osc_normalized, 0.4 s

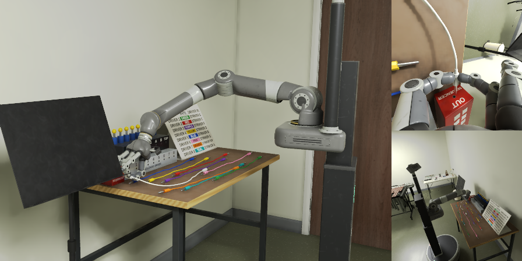R 737 353 39, 9 57 -81, 12 80 58, 5, tips 0 -16 157, 30 106 171, 0 12 159, -30 100 175. Base. Camera -202 1986 545, 36 -92 -16, -93 -37 1

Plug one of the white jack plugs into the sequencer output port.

[0.041, -0.017, -0.015, 0.000, 0.000, 0.000, 1.00, 0.000, 0.000, 0.000, 0.000, 0.000, 0.000, 0.000, 0.000, 0.000, 0.000, 0.000, 0.000, 0.000, 0.000, 0.000]
